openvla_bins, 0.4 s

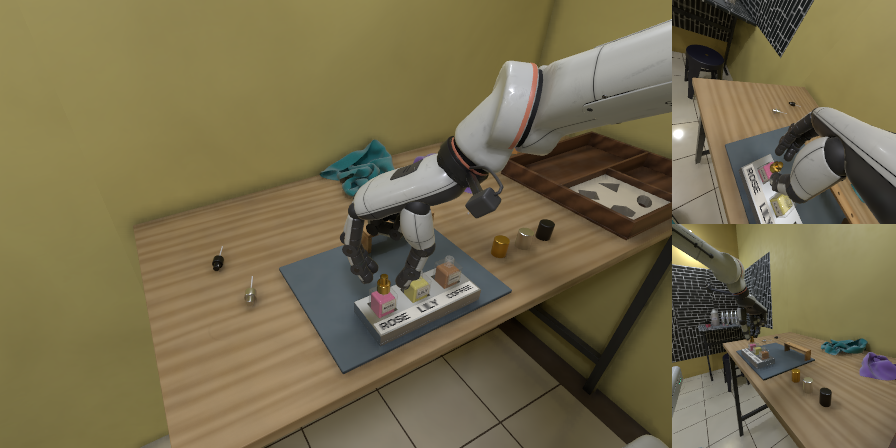R 75 72 590, 3 82 57, -90 -23 37, 32, tips 21 40 177, 33 93 178, 9 94 178, -14 57 94, -30 55 85. Camera 513, -3 -82 -58

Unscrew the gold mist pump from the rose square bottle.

128 130 129 130 171 160 58 128 128 128 128 128 128 128 128 128 128 128 128 128 128 128
